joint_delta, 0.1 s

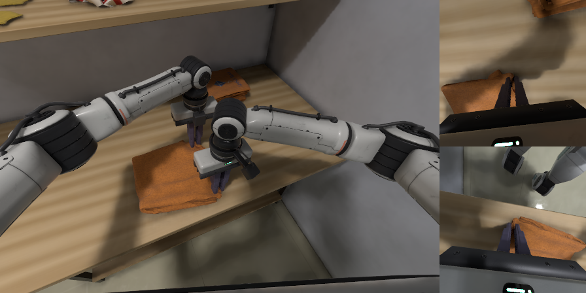R joints 65 19 -80 101 70 -91 -123, 389 -11 797, -4 9 -99, -38 92 10, 10. L joints 73 4 -77 53 65 -93 -111, 562 60 797, 0 11 -99, 37 -92 -10, 11. Torso joints 332. Base. Head -3 52. Camera 144 -4 1294, 62 -3 -78, -5 -100 0

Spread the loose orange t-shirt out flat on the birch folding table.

R499494496498496500505498 L496512502514501502501496 B500500500
